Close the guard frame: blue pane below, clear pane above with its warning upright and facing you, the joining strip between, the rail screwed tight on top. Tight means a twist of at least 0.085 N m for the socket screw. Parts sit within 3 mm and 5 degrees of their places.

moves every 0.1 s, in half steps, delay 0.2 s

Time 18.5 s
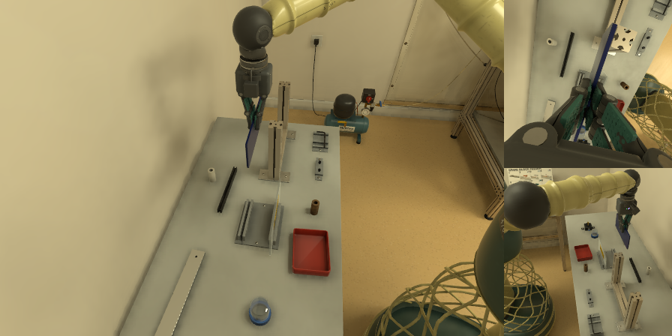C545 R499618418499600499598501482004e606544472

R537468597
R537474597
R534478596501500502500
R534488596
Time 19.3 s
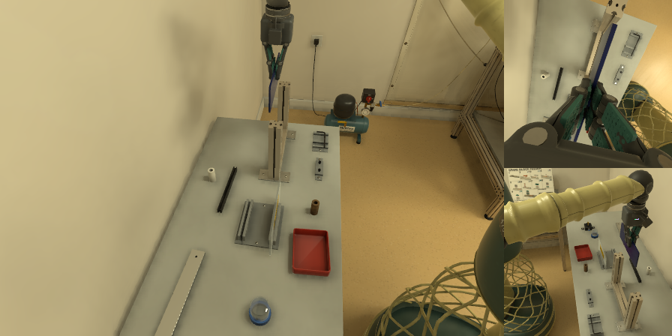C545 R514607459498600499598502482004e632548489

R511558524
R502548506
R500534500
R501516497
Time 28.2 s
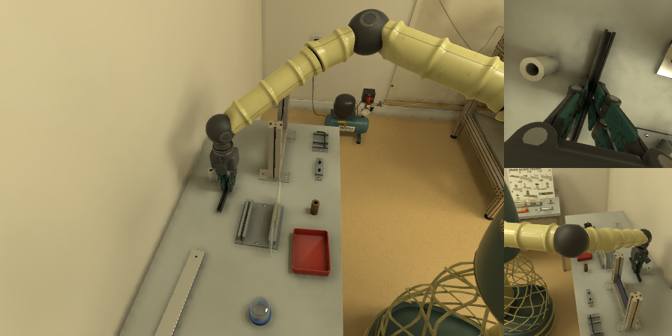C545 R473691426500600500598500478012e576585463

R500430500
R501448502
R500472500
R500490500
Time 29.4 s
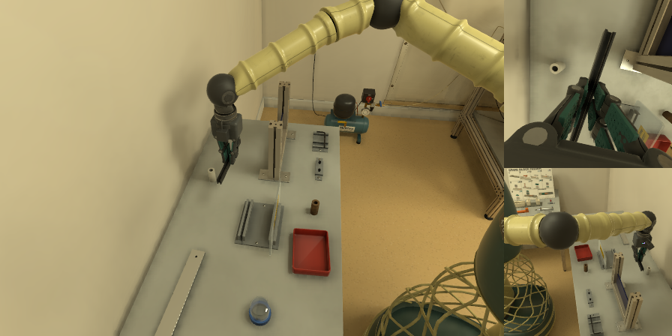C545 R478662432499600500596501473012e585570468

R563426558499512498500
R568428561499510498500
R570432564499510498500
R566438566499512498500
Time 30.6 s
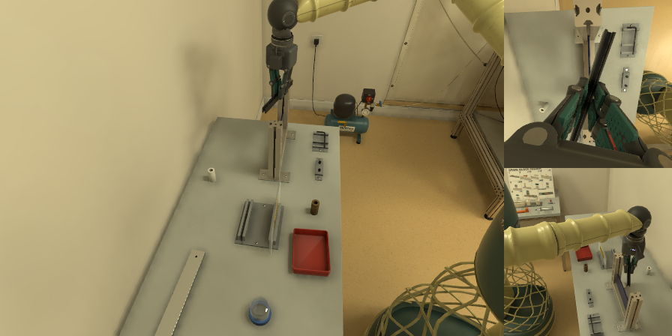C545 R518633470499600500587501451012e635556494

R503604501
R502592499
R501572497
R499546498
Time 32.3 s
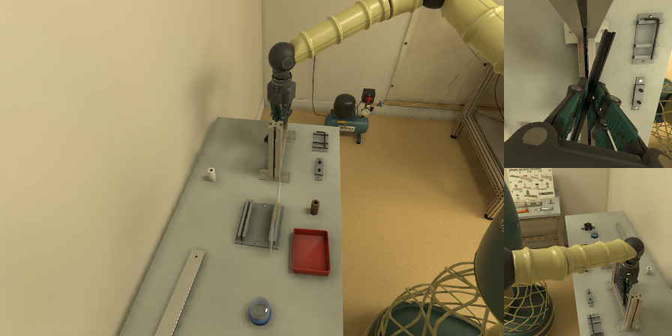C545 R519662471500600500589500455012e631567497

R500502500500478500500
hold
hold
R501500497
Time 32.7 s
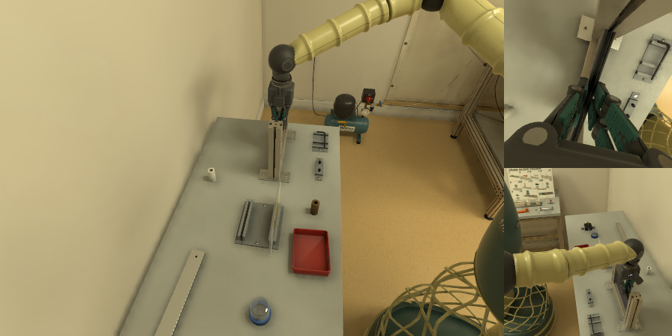C545 R519664471499600500598501481012e631569497

hold
R500500500502500499500
R500504500
R501514497
R501520497
R502514499
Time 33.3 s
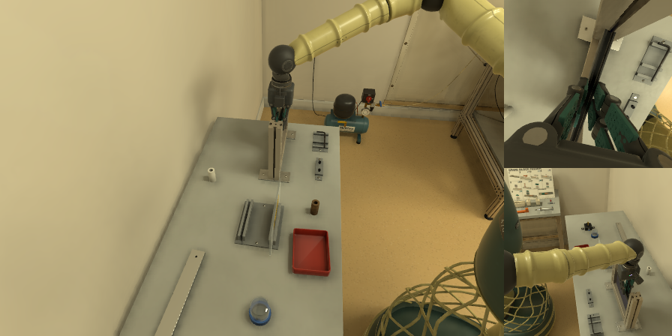C545 R519664471499600501598501482012e630569497

hold
hold
R499502498
R499502498500500500518
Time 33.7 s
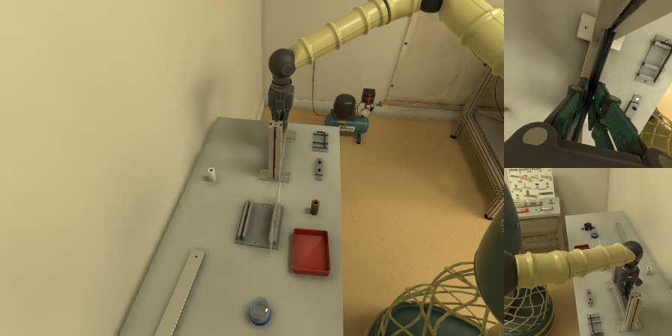C545 R519667471499600501598501482012e630570497

hold
hold
hold
hold
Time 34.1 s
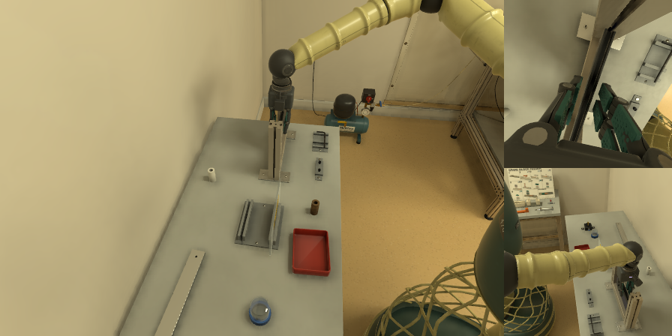C545 R519667471499600501598501482031e630570497

hold
R500470500
R501440497
R503410490
R502394480500500500496
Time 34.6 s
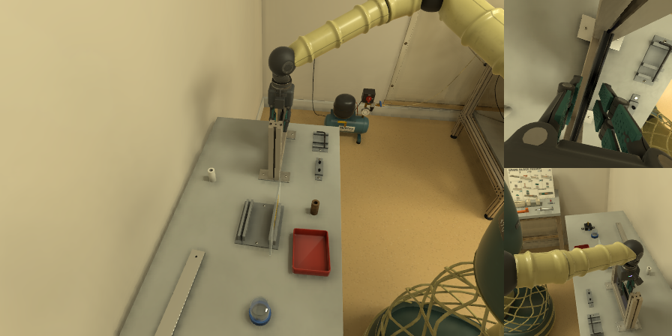C545 R519663471499600501598501482030e630570497

R499392468
R498400452
R493416432
R488434413499500498500
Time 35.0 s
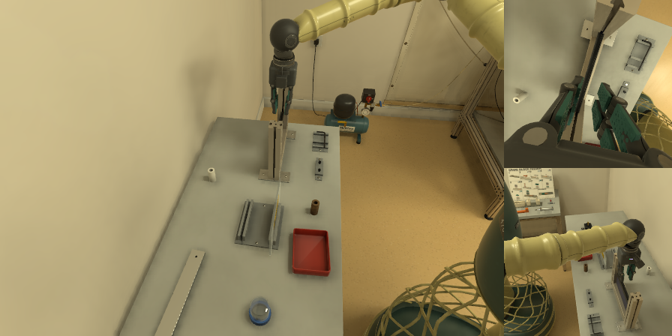C545 R519642466499600501598501482026e634561496

R489456398
R490474389
R490492389
R491506386
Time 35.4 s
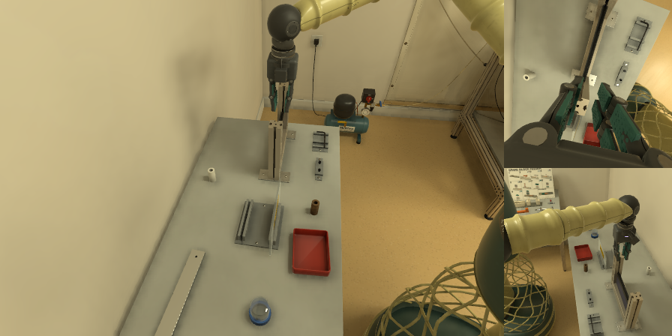C545 R517629447499600501598501482026e629552490

R491520391
R492528395
R491538397
R492546399
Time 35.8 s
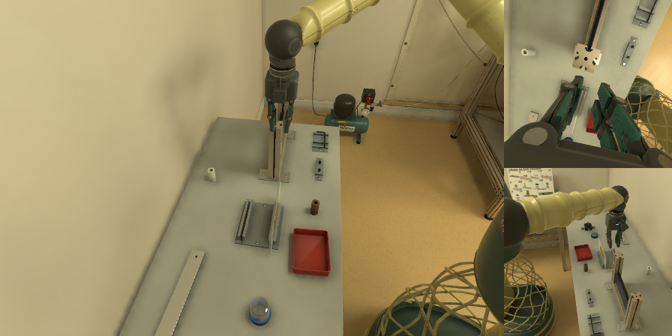C545 R515631424500600501598501482026e619547482

R491554403
R492560405
R492568412
R493574420497500499500
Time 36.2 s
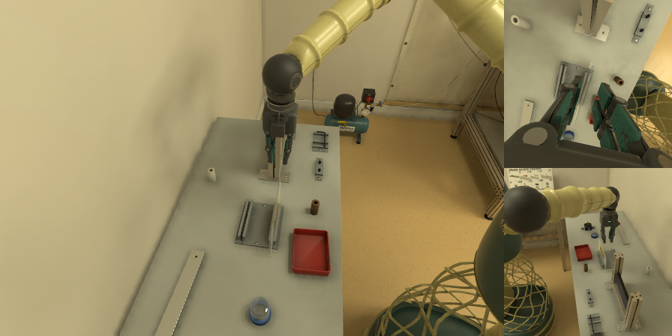C545 R513642402500600501598500482026e605547474

R497574444
R499568468
R500552487
R499536496
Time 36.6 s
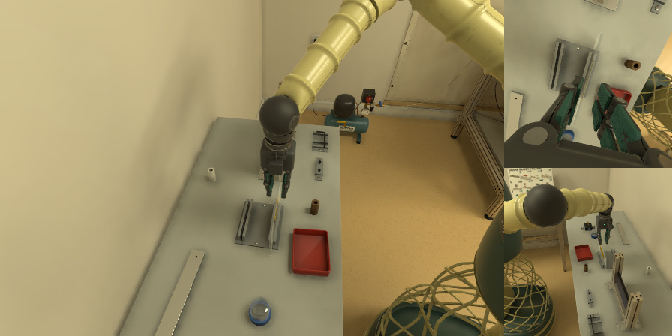C545 R512657388501600500598499482026e592551465

R497518499
hold
hold
hold
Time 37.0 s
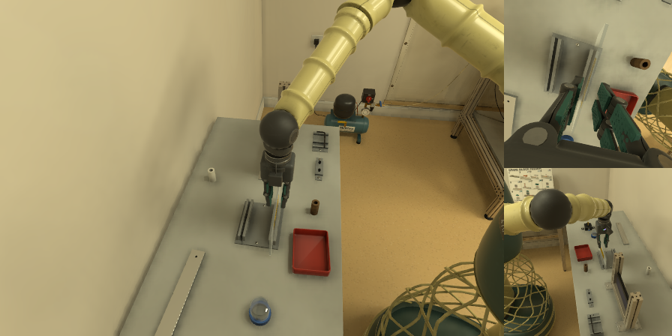C545 R512664386500600500598500482026e588555464

hold
hold
R500500500
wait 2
R500522500
R497542499
R496550499
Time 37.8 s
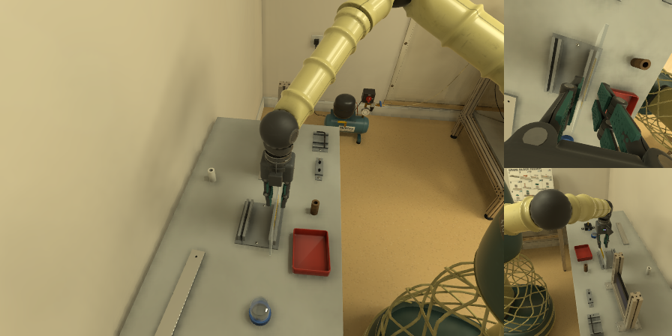C545 R512664387500600500598500482026e588555464

R496542499
R499526498501500502500
hold
hold
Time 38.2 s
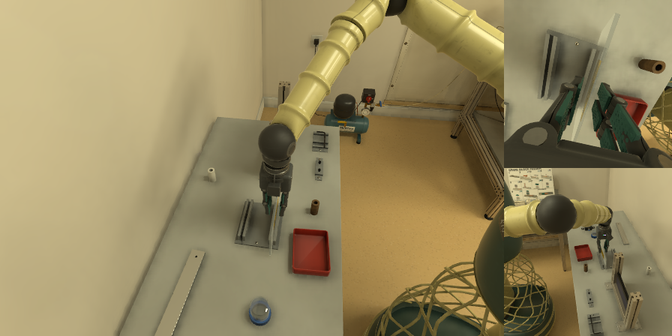C545 R511674387501600500598499482026e585559463

R500498500500500500474
hold
hold
hold
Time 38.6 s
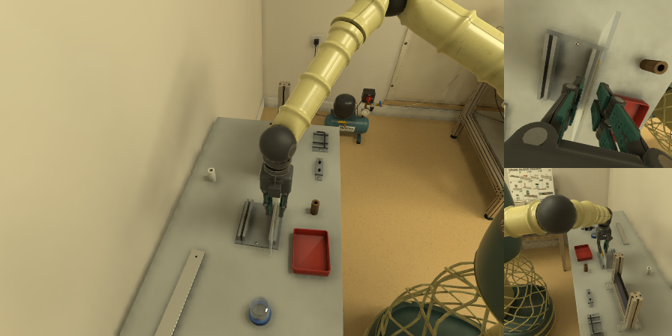C545 R511674387500600500598500482014e584560463

hold
hold
R498478501
R499452503
R500428500
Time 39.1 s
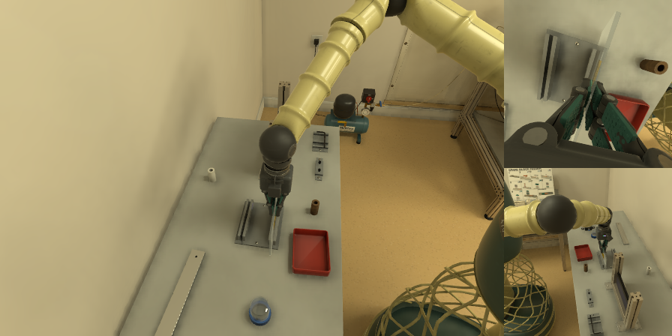C545 R511674387500600500598500482005e584560463

R501422497
R501430497
R499450498
R498472501
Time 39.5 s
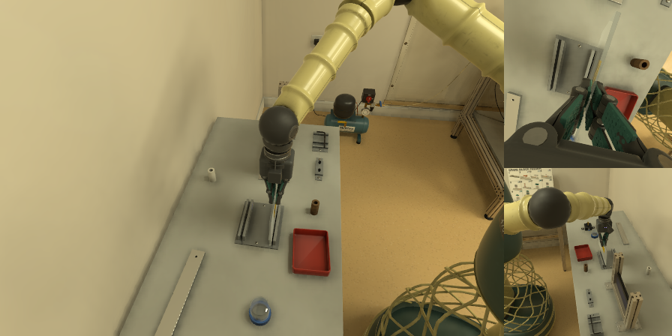C545 R511659387500600500598500482005e589554464

R500492500
hold
hold
R498466501
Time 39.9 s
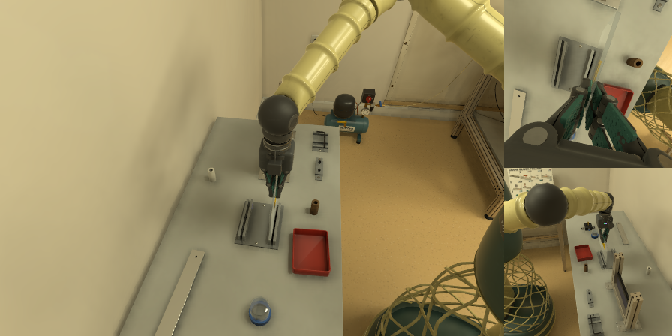C545 R511655387500600500598500482005e591551464

R498432505
R500406511
R503400516
R504394528
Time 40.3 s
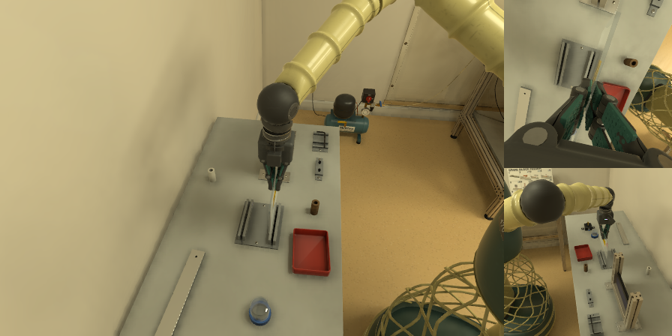C545 R510645388500600500598500482005e593548464

R508394540
R506396553
R503404563
R504416571
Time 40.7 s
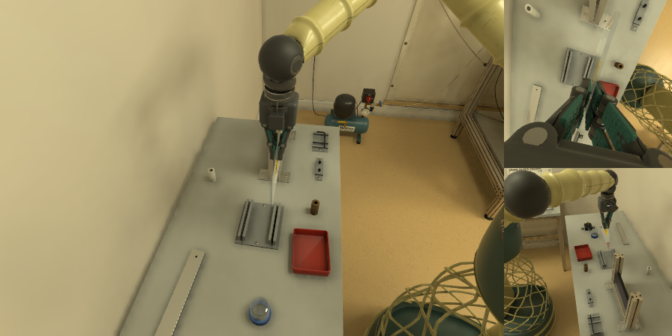C545 R512623395500600500598500482005e603540467

R505428579
R510436588
R511444596
R511458602
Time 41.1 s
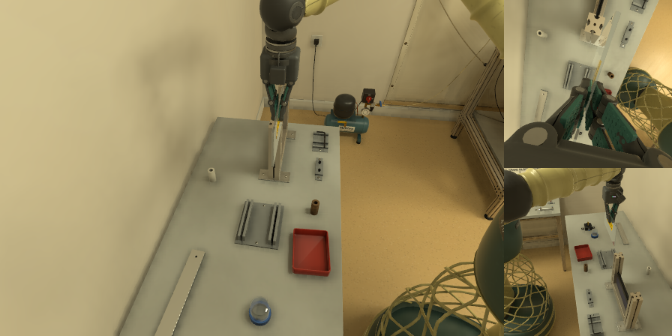C545 R513606411500600500598500482005e614537473

R509472609
R508486612501500502500
R509496614
R507508610
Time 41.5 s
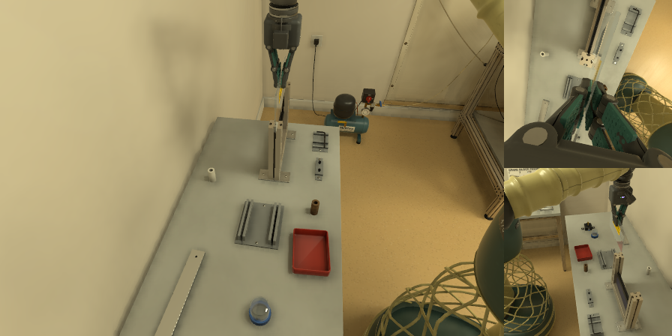C545 R515598433500600500598500482005e625539480

R506520606
R506536600
R509550590
R508558565
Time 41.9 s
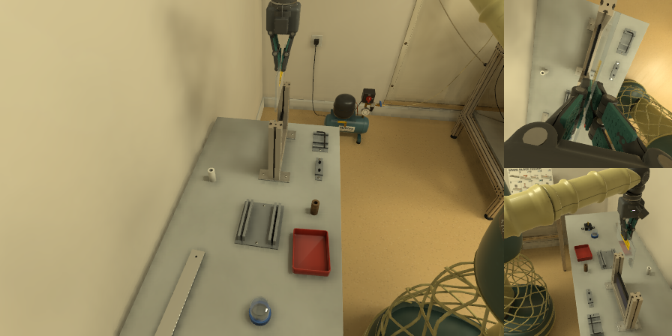C545 R517600456499600499598501482005e633545487

R506556536
R502548512
R498536501
R499520498
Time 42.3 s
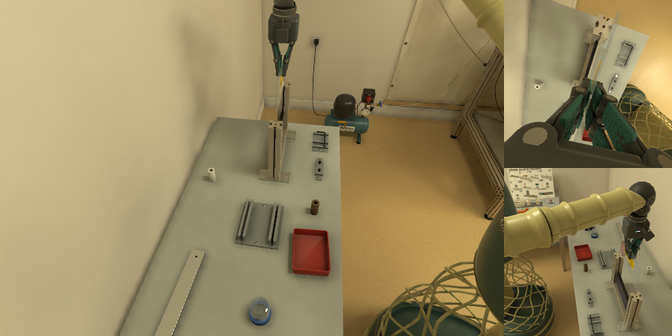C545 R519612469499600499598501482005e637552492

hold
hold
hold
hold
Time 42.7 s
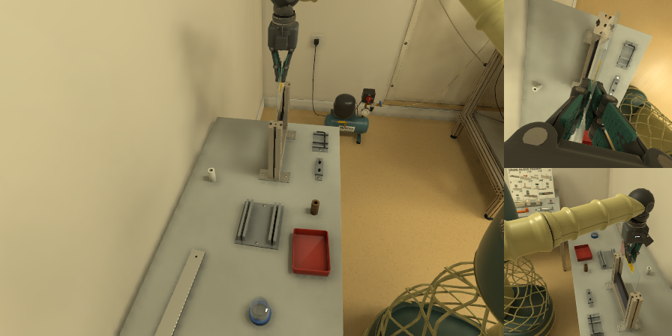C545 R519616469499600500598501482005e637553493

hold
hold
R499498496
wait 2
R501498497
hold
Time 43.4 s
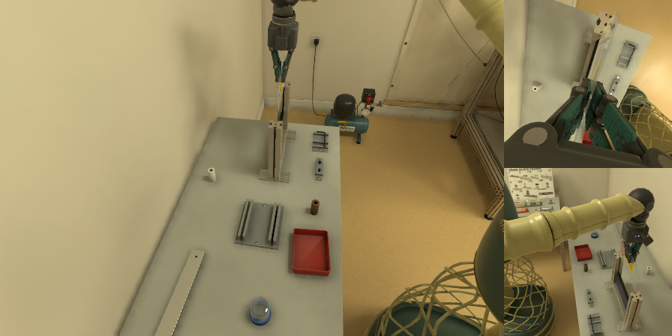C545 R518616469499600500598501482005e637553493

R500500500
R501504502
R501512502
R500520500
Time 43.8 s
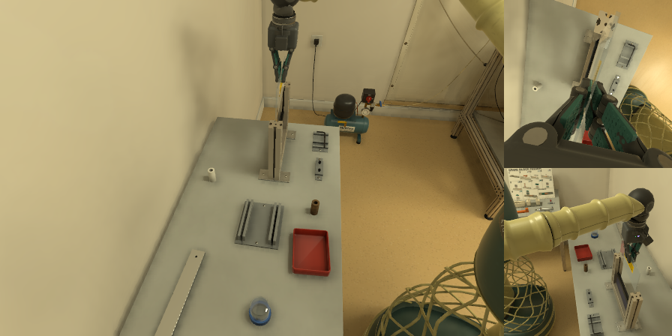C545 R518616469499600500598501482005e637553493

R499520498
hold
hold
hold
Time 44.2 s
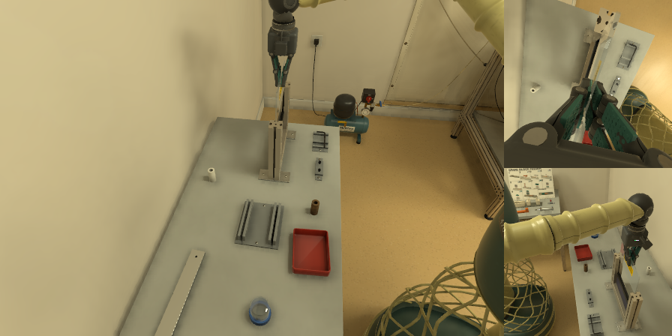C545 R518620469499600500598501482005e636555494

R499498498
R499502498
R500520500
R500540500
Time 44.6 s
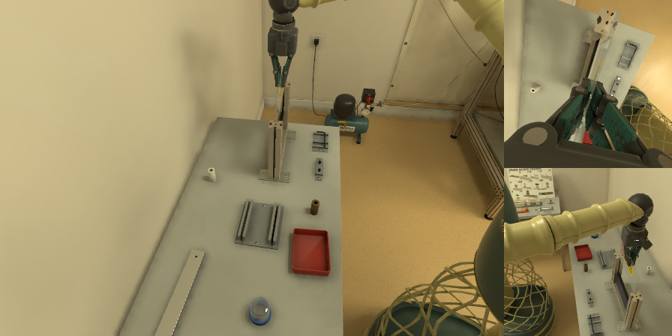C545 R518620469499600500598501482005e636555494

R501562502
R503572501
R502572499
R503560497
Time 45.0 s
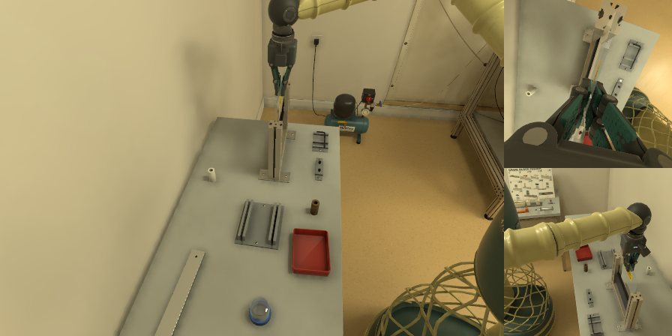C545 R518631469499600500598501482005e636557495

R501544496
R499528498
R501522497502500499500
R501518497
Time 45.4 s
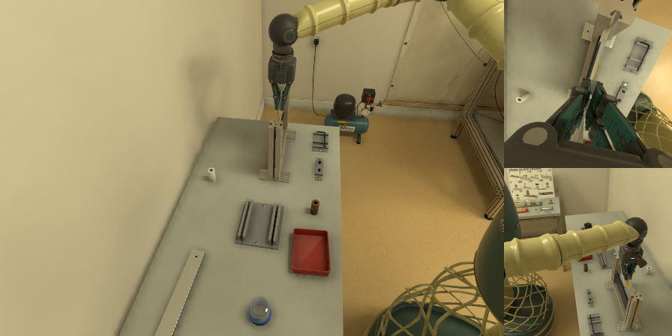C545 R519643469499600500598501482005e634562496

hold
hold
R499502498500500500520
hold
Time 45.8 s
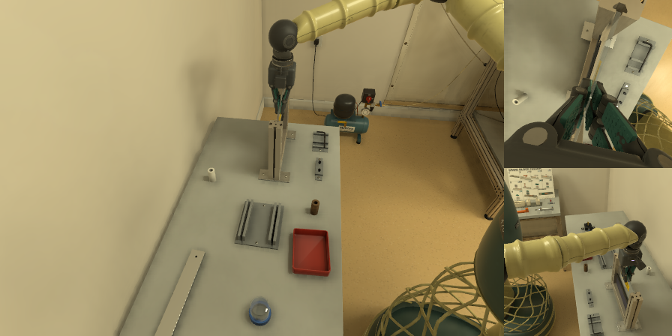C545 R519645469499600500598501482005e634563496

hold
hold
hold
hold
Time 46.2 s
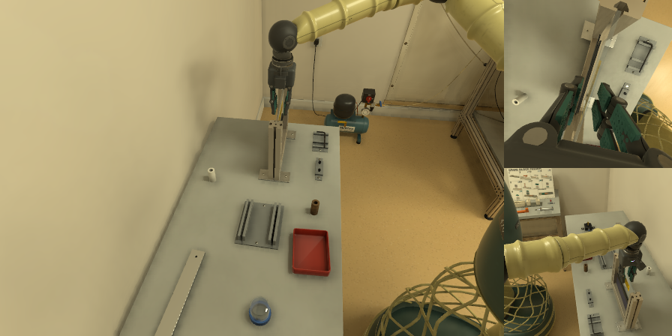C545 R519646469499600500598501482026e634563496

R502470499
R499440498
R493426487
R486434471
R467450444
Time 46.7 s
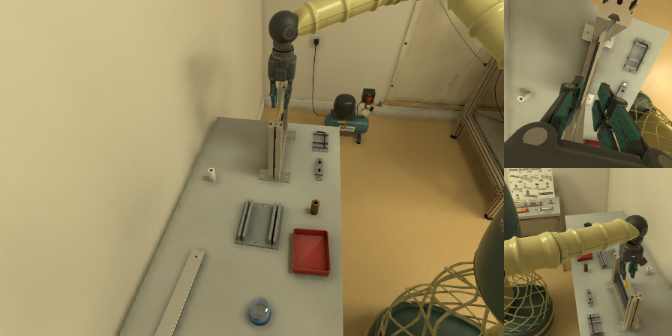C545 R519638469499600500598501482026e635561496

R452468419499502498532
R447484404
R449494399
R454504400
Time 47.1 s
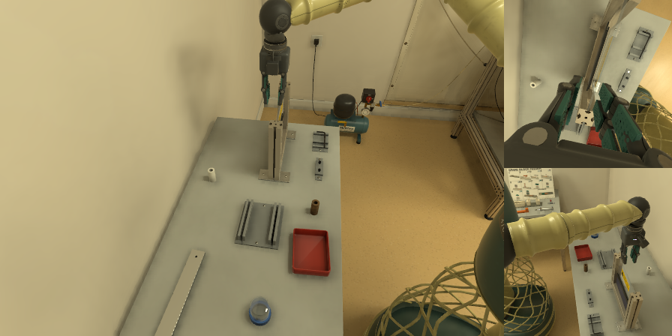C545 R511628456500600500598500481040e627555490

R454514400501502502500
R449520399
R445522399
R446522400
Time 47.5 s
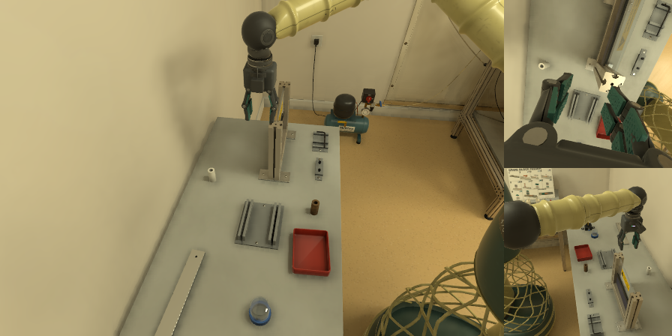C545 R500630434500600501598500480058e612551481

R451524403
R453528404500502500500
R453528404
R453530404
